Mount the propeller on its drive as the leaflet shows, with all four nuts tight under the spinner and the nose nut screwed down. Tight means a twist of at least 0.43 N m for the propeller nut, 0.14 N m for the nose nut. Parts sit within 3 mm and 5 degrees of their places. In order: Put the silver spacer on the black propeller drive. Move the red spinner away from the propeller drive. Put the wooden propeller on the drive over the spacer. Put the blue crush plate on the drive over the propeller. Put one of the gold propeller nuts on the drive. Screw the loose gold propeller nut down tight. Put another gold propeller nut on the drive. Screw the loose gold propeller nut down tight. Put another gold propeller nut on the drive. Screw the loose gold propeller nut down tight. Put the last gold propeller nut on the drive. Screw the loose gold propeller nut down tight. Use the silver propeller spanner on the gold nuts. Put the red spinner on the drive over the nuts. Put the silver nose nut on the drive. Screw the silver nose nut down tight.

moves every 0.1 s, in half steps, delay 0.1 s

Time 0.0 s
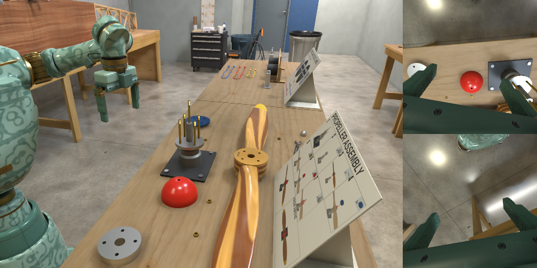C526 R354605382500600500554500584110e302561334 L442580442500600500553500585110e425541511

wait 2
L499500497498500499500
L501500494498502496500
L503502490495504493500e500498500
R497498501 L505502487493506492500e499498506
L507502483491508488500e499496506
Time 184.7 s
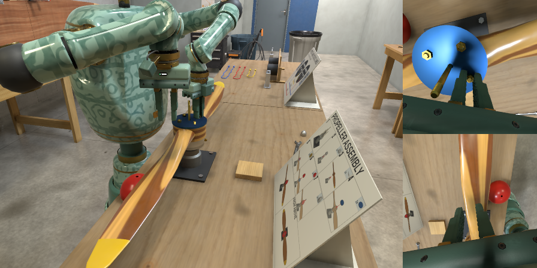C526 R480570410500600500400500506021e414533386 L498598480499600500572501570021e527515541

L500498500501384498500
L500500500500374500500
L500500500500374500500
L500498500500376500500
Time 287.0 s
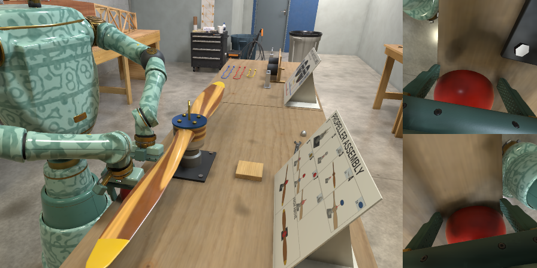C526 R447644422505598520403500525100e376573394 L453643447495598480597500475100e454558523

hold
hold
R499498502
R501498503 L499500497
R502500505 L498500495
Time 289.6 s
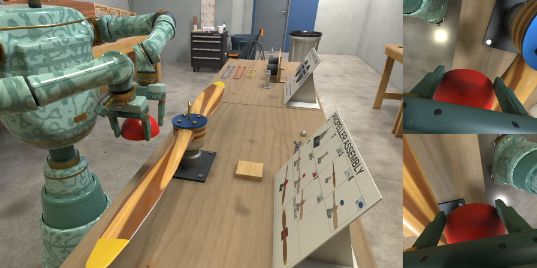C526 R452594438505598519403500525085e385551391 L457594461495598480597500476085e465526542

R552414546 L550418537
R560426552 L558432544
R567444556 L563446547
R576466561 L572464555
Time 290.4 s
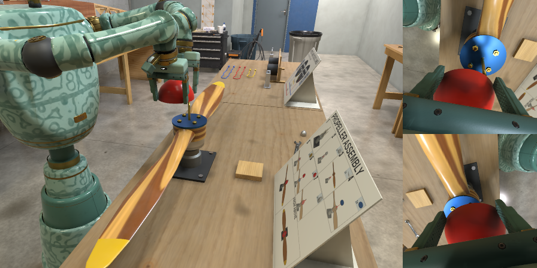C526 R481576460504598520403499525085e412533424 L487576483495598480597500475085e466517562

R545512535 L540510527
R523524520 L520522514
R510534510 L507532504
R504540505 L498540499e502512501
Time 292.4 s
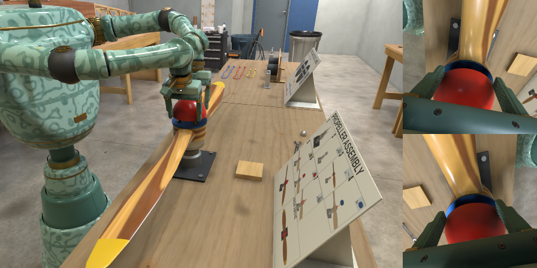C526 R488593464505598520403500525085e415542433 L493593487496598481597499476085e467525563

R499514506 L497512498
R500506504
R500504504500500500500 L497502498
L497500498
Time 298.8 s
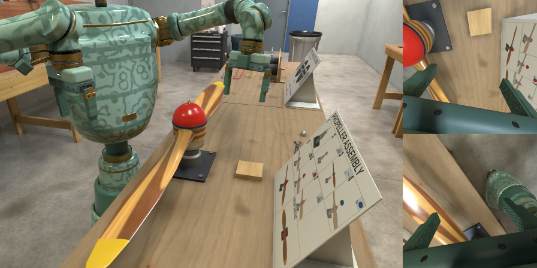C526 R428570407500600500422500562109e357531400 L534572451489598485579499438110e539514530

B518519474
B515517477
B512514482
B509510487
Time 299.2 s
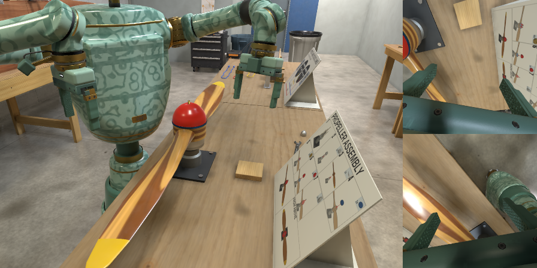C526 R429570406500600500426500567109e358531403 L538572443488598486575499433110e547514523

B506506492
hold
hold
hold
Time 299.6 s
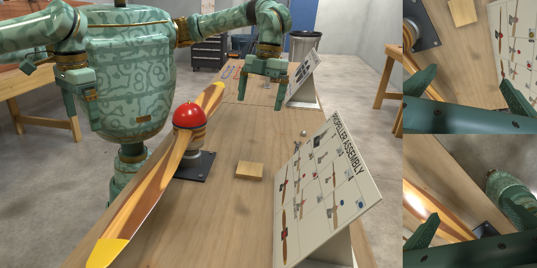C526 R430570405500600500428500569109e359530404 L540572439487598486573499431110e550514519

hold
hold
hold
hold
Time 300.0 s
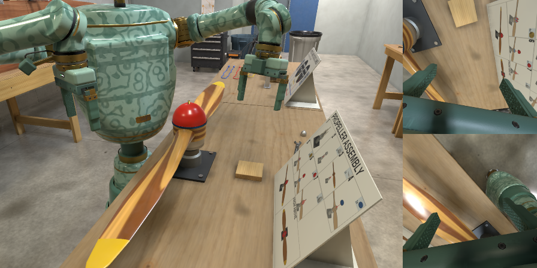C526 R430570405500600500428500569109e359530404 L540572439488598486573499431110e550514520

L501500503500500500460
L507506511500496500460
L518514524502490501460
L533524544504480500500
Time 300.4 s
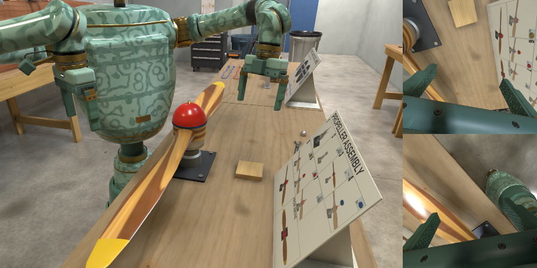C526 R430570405500600500428500569109e359530404 L540572440488598486573499432110e551515520

L549534560506472501500
L560542577508466502500
L569550589508460502464
L573554594508458502500
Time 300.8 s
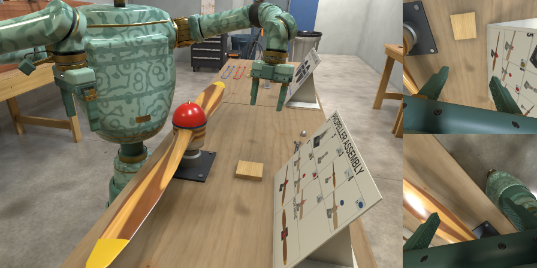C526 R430570405500600500428500569109e359531404 L550579451489599487585502447070e555518531

L573556594509458500500
L571556593509458500500
L569556594509458500500
L568554596509458500500
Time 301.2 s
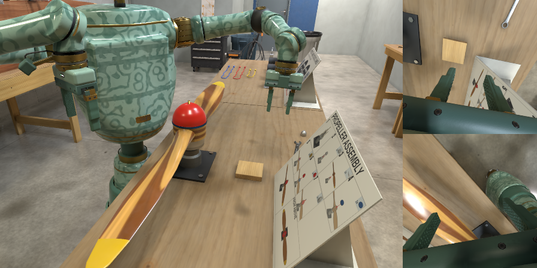C526 R430570405500600500428500569109e359531404 L565591471492599490597506476050e559524547

L569556597509458500500e500520562
L569556594507458499500
L568556591507458499500
L568554591506458497500
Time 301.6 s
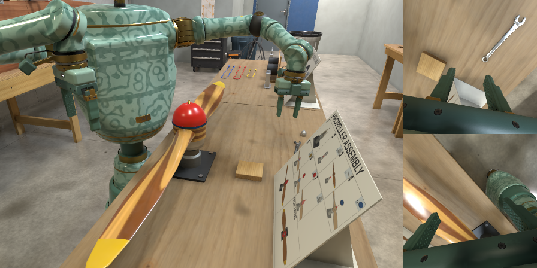C526 R430570405500600500428500569109e359531404 L580602490494600493600507506050e558530560

L570552592506456497500
L573550594505456498500
L575552595505456498500
L576552593506458497500
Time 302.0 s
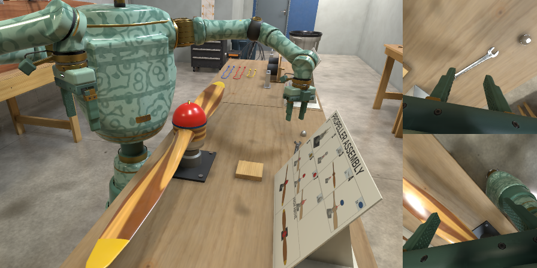C526 R430570405500600500428500569109e359531404 L594614510496600496593505537050e557535568

L574552592505458496500
L564546582505462496500
L554540572505468496500
L539528549502478497500
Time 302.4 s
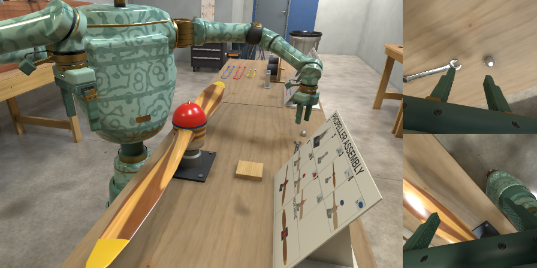C526 R430570405500600500428500569109e359531404 L609625529498600499578502563050e557540569

L526518531502484497500
L511508513501492498500
L502502504
hold
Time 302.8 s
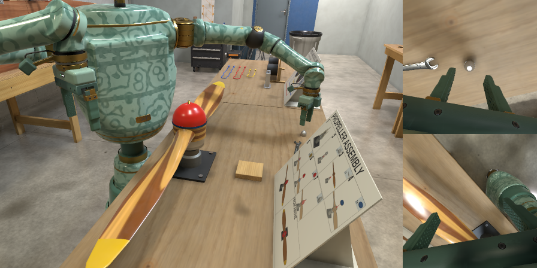C526 R430570405500600500428500569109e359531404 L615629536500600500569500572050e557542566

hold
L500510500500500500488
L498524499e502504485
L499540497
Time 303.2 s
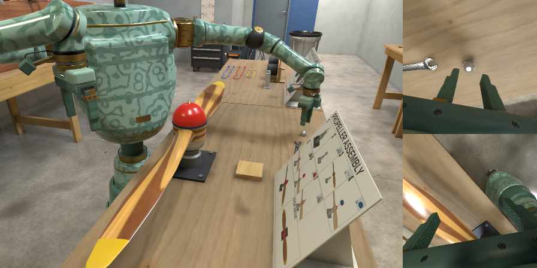C526 R430570405500600500428500569109e359530404 L615631536500600500569500572038e557543566

L501548498
L500550500
L500544500
L500530500
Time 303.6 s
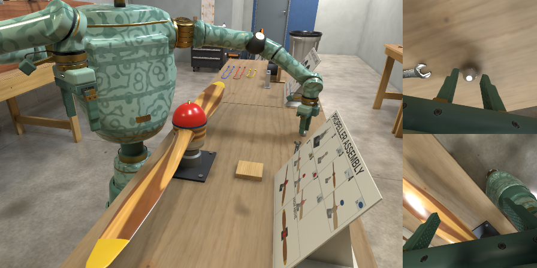C526 R430570405500600500428500569109e359530404 L615641536499600500569500572038e558549559

L500518500
hold
L500502500
hold
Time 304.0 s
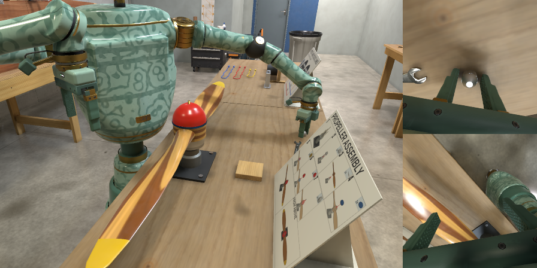C526 R430570405500600500428500569109e359530404 L615644536500600500569500572038e557551558

L500500500500502500479
hold
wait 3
L499498502500500500490
hold
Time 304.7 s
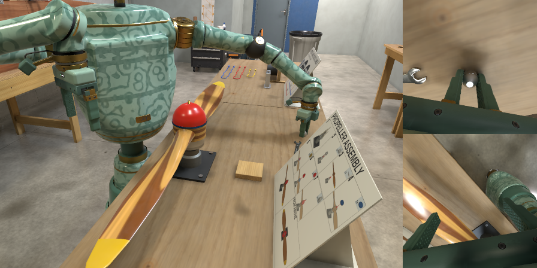C526 R430570405500600500428500569109e359530404 L615644536500600500570500571023e557551557

hold
hold
L498488499
L495476497
L481462494500506500500
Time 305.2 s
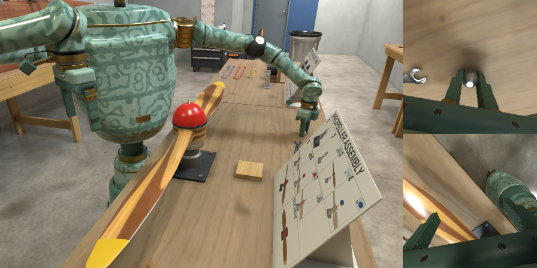C526 R430570405500600500428500569109e359530404 L615643535500600500570500571023e558549559

L462450486500514500500
L439440475500522500500
L415436463499528502500
L400436453499534502500
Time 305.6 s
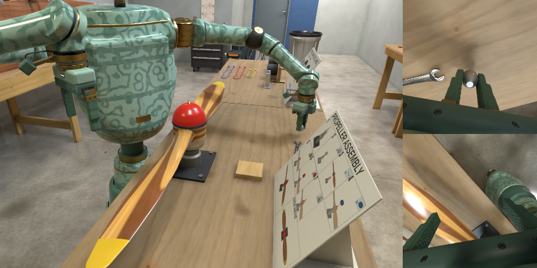C526 R430570405500600500428500569109e359530404 L608634533501600500576499565023e557542568

L392440448501538503500
L391442445502540501500
L393446446502540501500
L390446447501540503500
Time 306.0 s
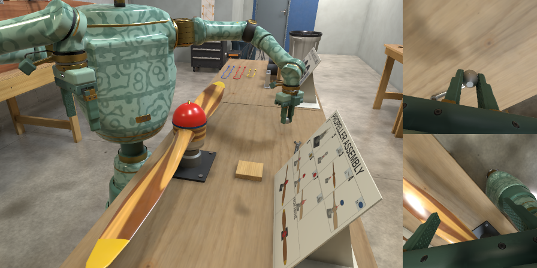C526 R430570405500600500428500569109e359530404 L587621522501600500590499543023e553537580

L389446449501542503500
L391444450501540503500
L391442450501540503500
L393440449501540503500
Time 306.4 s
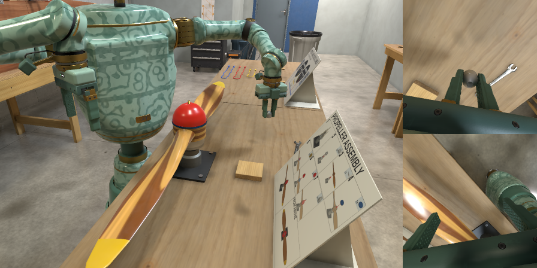C526 R430570405500600500428500569109e359530404 L565610512501600500599499516023e553536581

L393440449501542503500
L392440448501542503500
Re500498500 L389442449501540503500e520464424
L385442447502540501500e519458410
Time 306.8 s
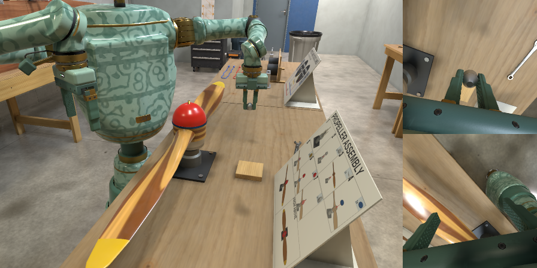C526 R430570405500600500428500569109e359530404 L543598501501600500599499487023e556532572

L385442447502540501500e512452397
L388442446501540503500
L390440447501542503500
L389442449501542503500
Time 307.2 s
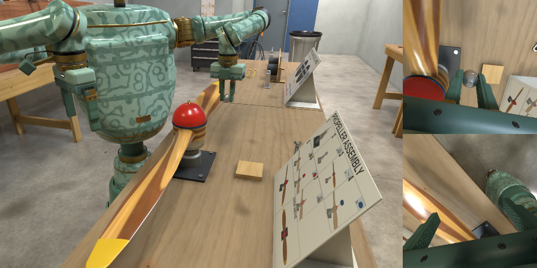C526 R430570405500600500428500569109e359530404 L521586490501600500592499460023e558523551

L391446450499540502500
L399448455501536503500
L416454462501530503500
L440468473501522503500
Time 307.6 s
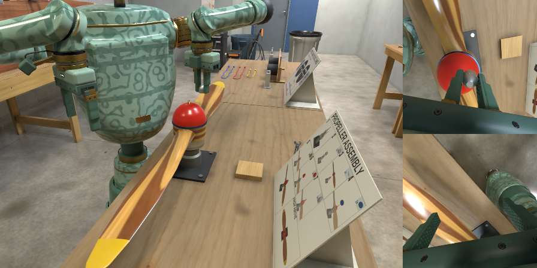C526 R430570405500600500428500569109e359530404 L499574480502600500577499436023e553514527

L460480482499514502500e479482463
L480490491499508502500e488486484
L492496498e496494495
hold
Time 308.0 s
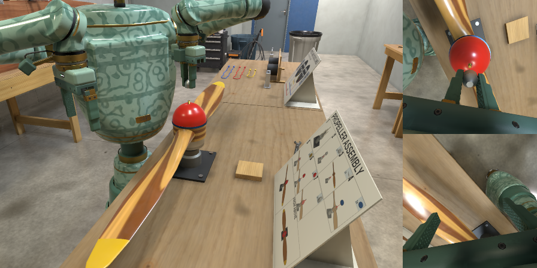C526 R430570405500600500428500569109e359530404 L490570476501600500569499428023e548509518

hold
L500510500
L502520501500502500500
L501534503
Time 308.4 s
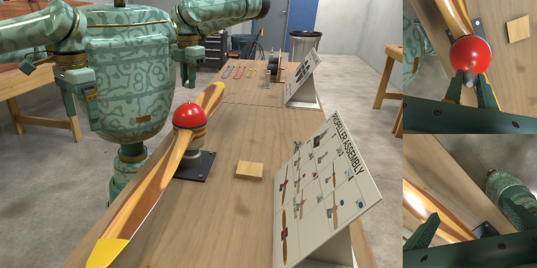C526 R430570405500600500428500569109e359530404 L490570476501600500569500428023e548510518

L501542503500504500500
L500538500
L498528499
L500516500
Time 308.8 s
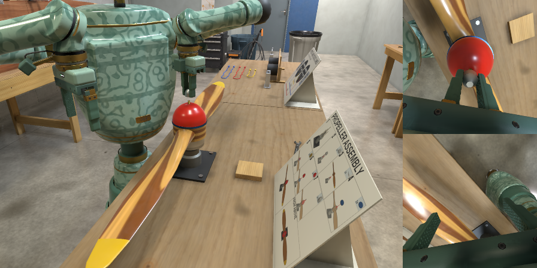C526 R430570405500600500428500569109e359530404 L490578476501600500567500426023e549514517

L500504500
hold
hold
L499500502
L500502500
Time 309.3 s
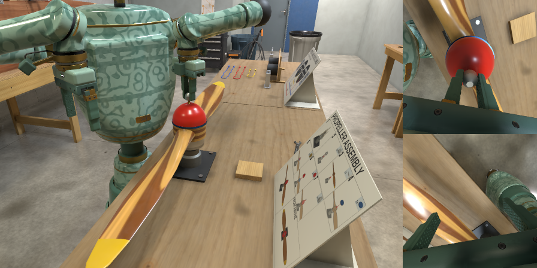C526 R430570405500600500428500569109e359530404 L490580476501600500567500426023e549515516

L500506500
L500506500
L499506502
L497506501
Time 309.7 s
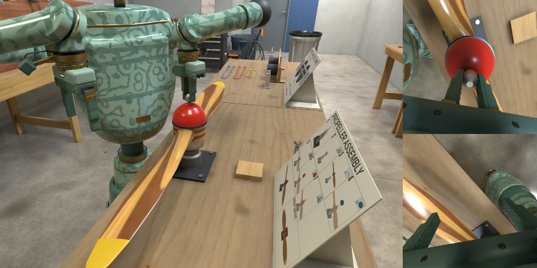C526 R430570405500600500428500569109e359530404 L490581476501600500567500426023e549516516

L498506499
L500504500
hold
L500502500
hold
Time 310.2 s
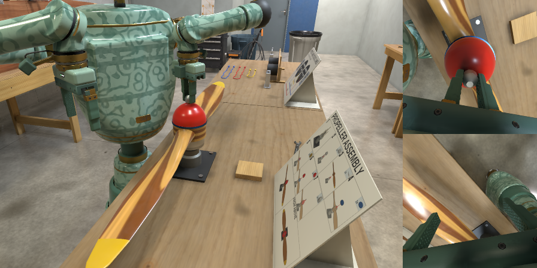C526 R430570405500600500428500569109e359530404 L490582476501600500567500426023e549517516

hold
L500502500500550500500
L500502500500600500500
L500502500500624500500
L500502500500626500500
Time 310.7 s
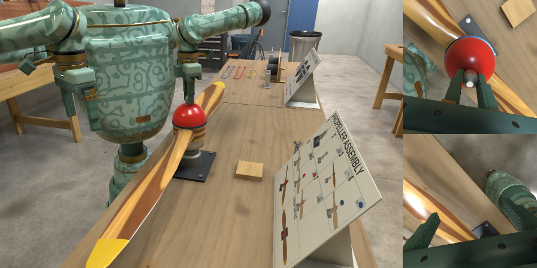C526 R430570405500600500428500569109e359530404 L490582476501600500528500404023e549515516

L500502500500626500500e491480500
L500502500500626500500
L498502499500626500500
L498502499500626500500
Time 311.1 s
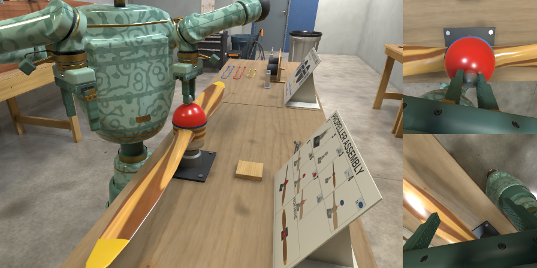C526 R430570405500600500428500569109e359530404 L490582476500600500443500418023e548511516

L498502499500626500500
L498502499500626500500
L498502499500628500500e491480500
L498502499500626500500
